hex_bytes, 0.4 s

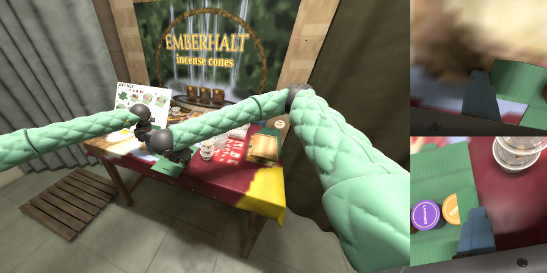R -88 455 488, 22 82 53, 92 0 -38, 0. L -290 494 592, 1 100 0, 92 -1 -38, 0. Camera 511, 0 57 82, 100 0 0

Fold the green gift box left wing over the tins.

7FE7FD7FF8018007FFFFB80886B7E08008007FFFFF
